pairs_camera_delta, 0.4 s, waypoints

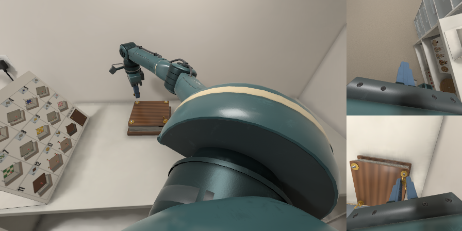R -181 -105 763, 0 77 64, -39 -59 71, 13. L -468 334 100, -33 60 73, 44 -58 68, 0. Base. Head -64 40. Camera 523, 0 -77 -64

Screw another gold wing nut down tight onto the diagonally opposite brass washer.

R: position x=-4 y=+12 z=+10 grip=-4 | L: position x=+0 y=+0 z=+0 | base forward=+0 left=+0 turn_left=+0.0
